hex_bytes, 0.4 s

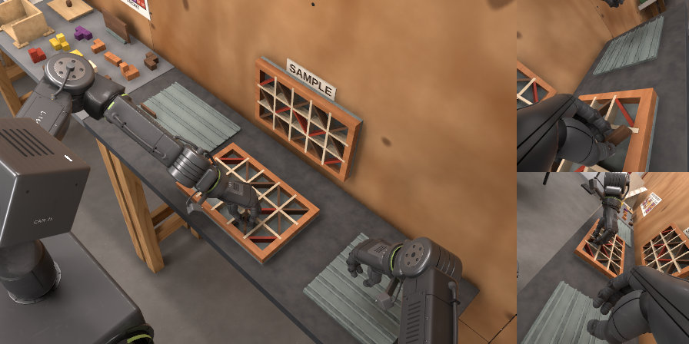R 199 865 452, 0 100 0, -57 0 82, 14, tips 13 26 104, 20 53 105, 5 53 105, -9 33 55, -17 33 50. L -25 955 639, 9 99 -6, -100 8 -4, 1, tips 12 -33 105, 21 -46 105, 6 -47 105, -8 -35 47, -18 -35 43. Base. Camera 995, 0 78 63, 100 0 0

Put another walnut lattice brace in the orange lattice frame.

800800800800800800D2C8008008008008008008008008008008008008008008007EB7EC80A81276479AFFF800800800800800800800800800800800800800800800800800800
